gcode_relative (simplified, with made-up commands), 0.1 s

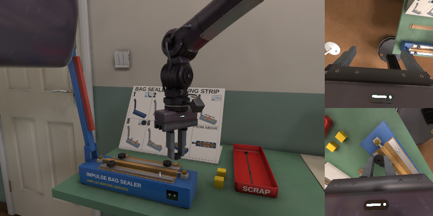R 380 -204 118, 0 0 -100, -80 60 0, 24. L 494 288 401, 0 0 -100, 0 -100 0, 110. Base. Camera -130 -349 341, 92 33 -18, 34 -94 0

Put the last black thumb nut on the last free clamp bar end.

T1 G91 G1 X-5.0 Y2.8 Z-0.2 A-0.1 B0.0 C4.1 S20.0
